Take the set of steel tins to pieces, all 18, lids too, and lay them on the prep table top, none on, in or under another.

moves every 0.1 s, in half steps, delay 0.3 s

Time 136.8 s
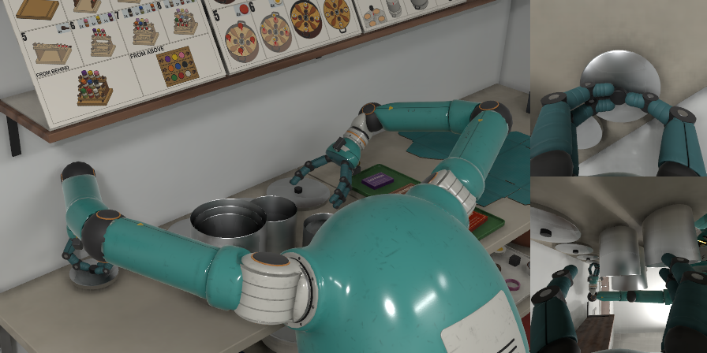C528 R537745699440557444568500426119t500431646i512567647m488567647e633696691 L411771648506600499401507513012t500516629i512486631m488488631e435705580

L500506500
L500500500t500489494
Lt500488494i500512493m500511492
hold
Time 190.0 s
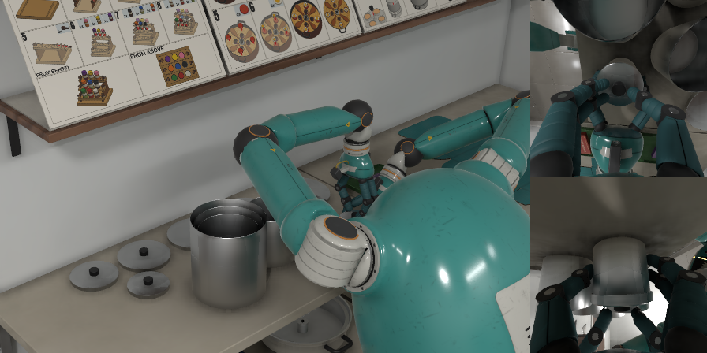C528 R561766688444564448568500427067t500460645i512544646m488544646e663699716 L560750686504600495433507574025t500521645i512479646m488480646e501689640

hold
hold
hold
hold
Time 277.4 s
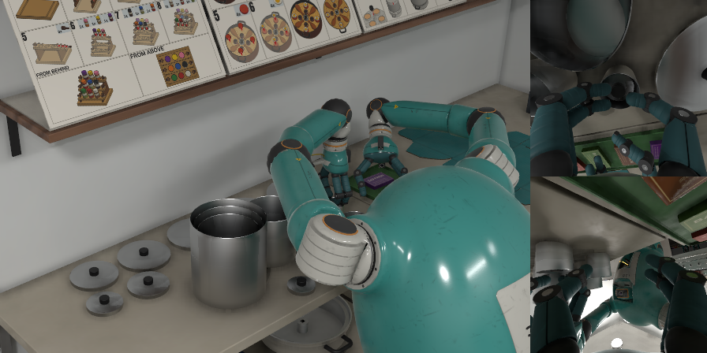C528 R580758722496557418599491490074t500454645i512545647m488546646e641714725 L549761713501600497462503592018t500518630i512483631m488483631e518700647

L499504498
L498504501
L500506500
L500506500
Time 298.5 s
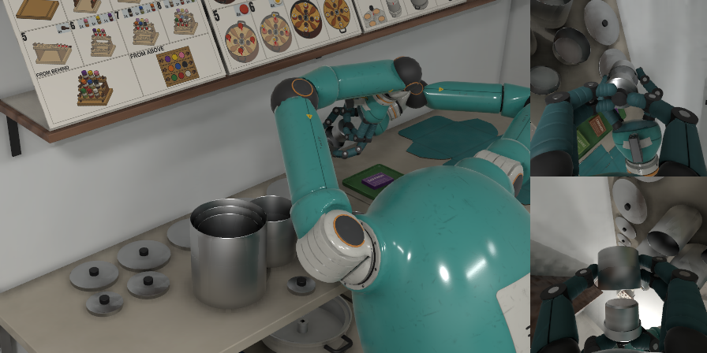C528 R547724718415545474551565444051t500465645i512534646m488534647e668696712 L555709707458580543475445579012t500518629i512490631m488488631e519662637

R504546495483500482500 L511528498481500483500
R504548495480500482500 L515530498480500482500
R505546497480500482500 L515530498480500482500
R505544497481500483500i500483497m500481495 L517532497481500483500
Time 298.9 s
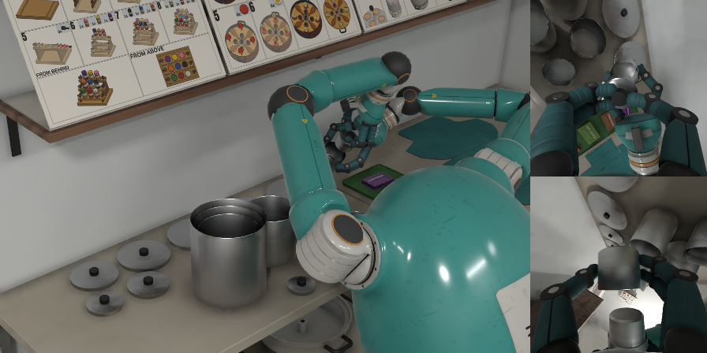C528 R548734717421552466559549436051t500465645i512534646m488534647e666700715 L557716706469590531468460586012t500518629i512490631m488488631e518668639

R504544495481500483500 L520534495481500483500
R504542495483500482500 L520534495483500482500
R502542496482500481500 L523534496482500481500
R502540496481500483500 L523534496480500482500
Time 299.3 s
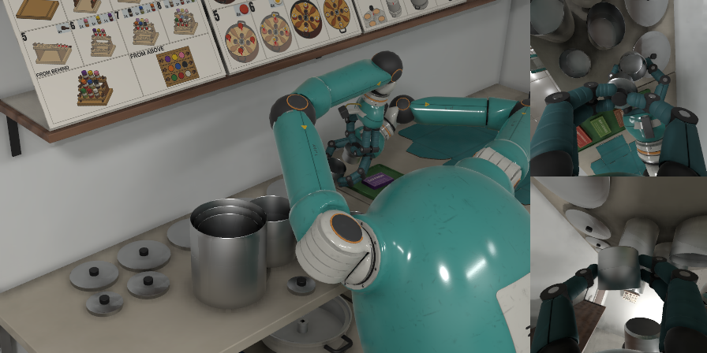C528 R549744716428556458564531430051t500465645i512534646m488534646e662707717 L561723705481597517464478591012t500518629i512490631m488488631e520674642

R503538498484500484500 L525536492482500485500
R503536498485500486500 L527538491486500488500
R501534497488500488500 L526538489488500488500
R501532497489500490500 L526536489489500490500
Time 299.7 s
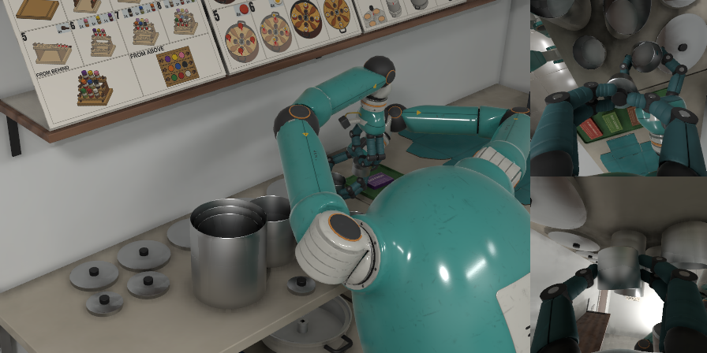C528 R550753715436558450567512427051t500465645i512533647m488534646e658712719 L566730704494600503462496592012t500518629i512490631m488488631e522681645

R502530499493500492500 L528534488493500492500
R502528499495500496500 L528532488495500496500
R502522499 L525530487
R500520500 L522528487499500498500
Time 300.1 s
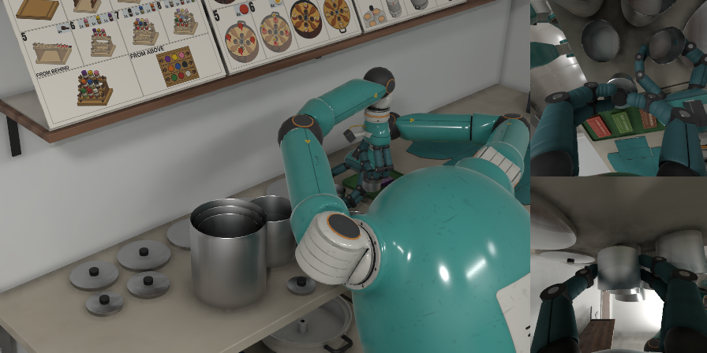C528 R550760715440559446568501427051t500465645i512533647m488534646e655717720 L572739701502600495462505592012t500518629i512490631m488488631e524687646

R500516500 L517524490
R500514500 L514520492
R500510500 L510514494
L507508496
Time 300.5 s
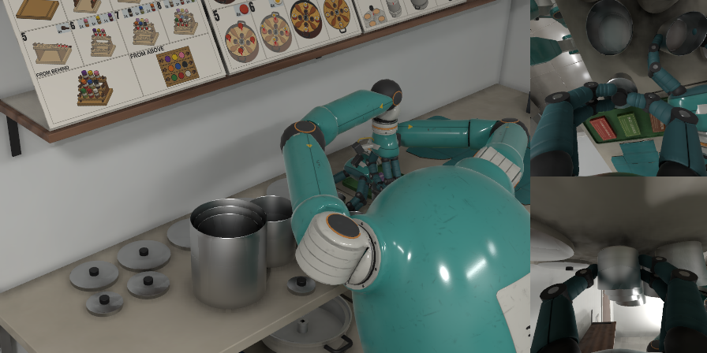C528 R551765715440559445568500427051t500465645i512533647m488534646e654719720 L577745699503600494462507592012t500518630i512490631m488488631e525690647

hold
R500500500
L500500500
hold
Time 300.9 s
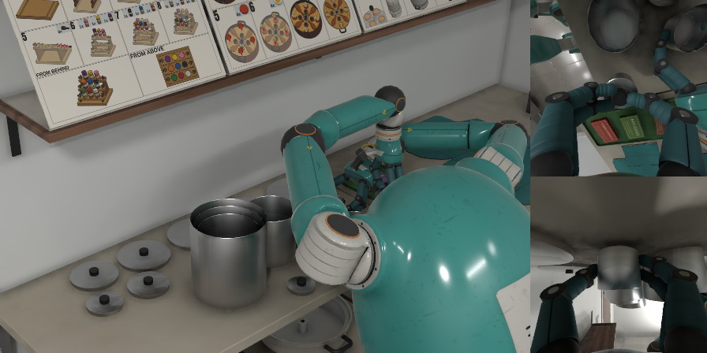C528 R551766715440559445568500427051t500465645i512533647m488534646e654720720 L579747698503600494462507592012t500518630i512490631m488488631e525691647

hold
R500504500
R500506500 Lt500491497i500511492m500512492
R500508500
R500508500
R500508500
R500508500
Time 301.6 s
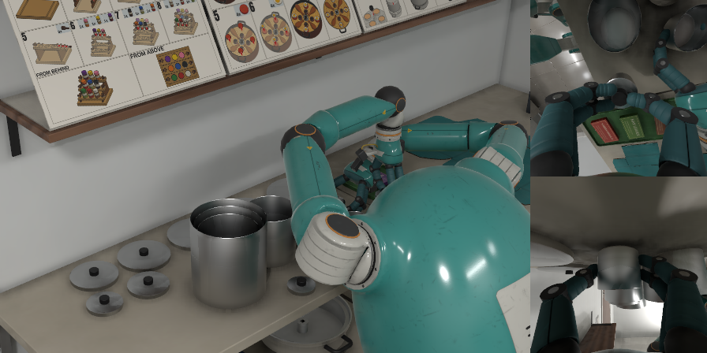C528 R551767715440559445568500427051t500465645i512533647m488534646e654721720 L579747698503600494462507592012t500518630i512490631m488488631e525691647

R501508502
R501498502
hold
R500500500
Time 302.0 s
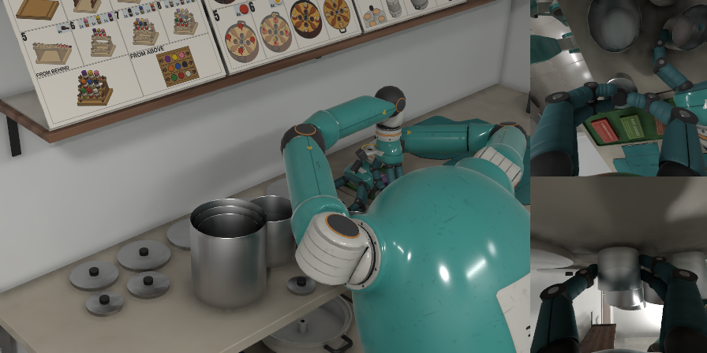C528 R550768715440558445568500427051t500465645i512534647m488534646e654721720 L579747698503600494462507592012t500518630i512490631m488488631e525691647

hold
hold
hold
Rt500512498i500491499m500490498
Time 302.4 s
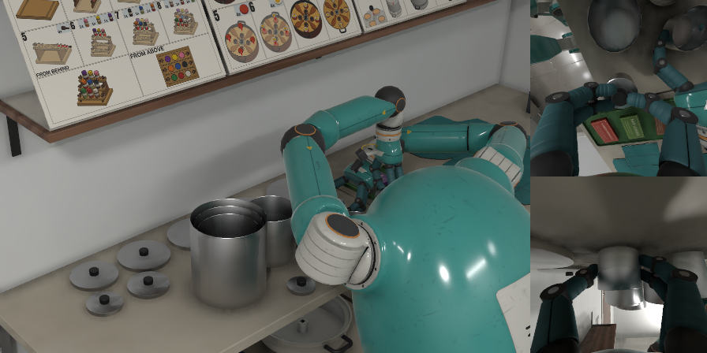C528 R551768715440559445568500427051t500465645i512533647m488534646e654721720 L579747698503600494462507592012t500518630i512490631m488488631e525691647

Rt500499500i500499500m500499500
Rt500498500i500501500m500501500
Rt500498500i500503500m500503500
Rt500497500i500504500m500504500
Rt500493500i500509500m500508500
Rt500491500i500509500m500509500
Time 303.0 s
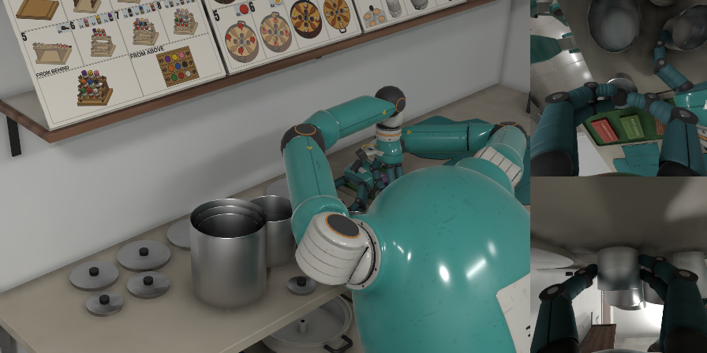C528 R551768715440559445568500427055t500462646i512535647m488535647e654721720 L579747698503600494462507592012t500518630i512490631m488488631e525691647

Rt500493500m500507500
Rt500497500
hold
hold
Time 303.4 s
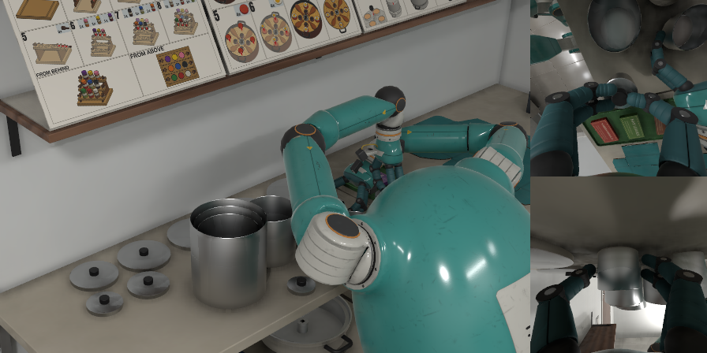C528 R551768715440559445568500427070t500456646i512543647m488543647e654721720 L579747698503600494462507592012t500518630i512490631m488488631e525691647

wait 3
R505494504
R511488510
R517482513
R524478516
R529474518499500498500
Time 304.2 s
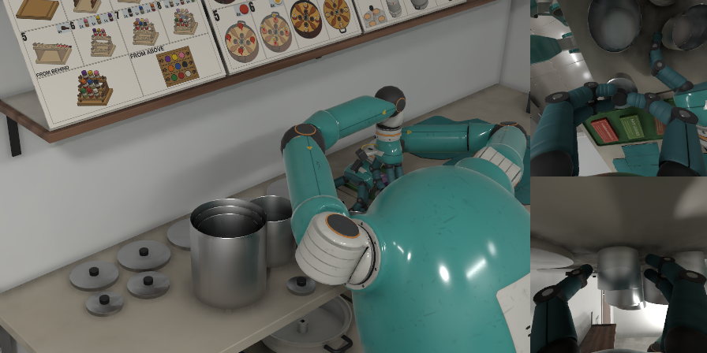C528 R551767715440559445568500427074t500454646i512545647m488545647e655720720 L579747698503600494462507592012t500518630i512490631m488488631e525691647

R532472518497498499500
R531478514497492499500 L500506500
R532486507499484498500 L500512500
R531492501499476498500 L500518500
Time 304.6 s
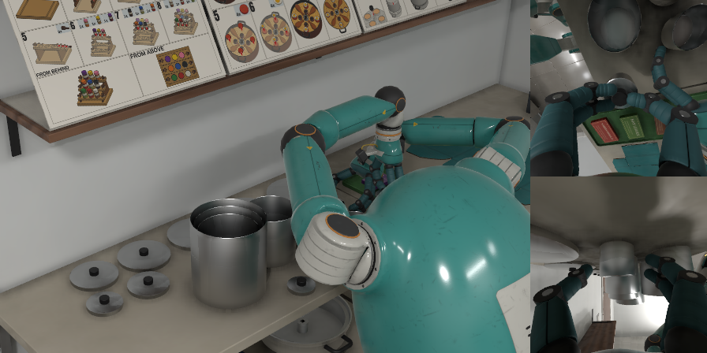C528 R557762719441559445568500426074t500454646i512545647m488545647e658715719 L579747698503600494462507592012t500519630i512490631m488488631e525691647

R528496497498468497500 L500522500
R526498494497466495500 L500526500
R527500491498466497500 L500528500
R529502490498468497500 L500528500
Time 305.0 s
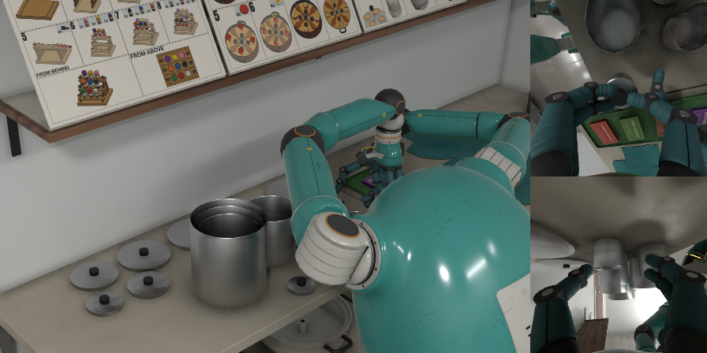C528 R564759720450559437577498437074t500454646i512545647m488545647e656716719 L579750698503600494462507592012t500519630i512490631m488488631e525693647

R529502490498468497500 L500530500
R529502490498466497500 L499530498
R529502490495466496500 L500528500
R527502491498470497500 L498526501
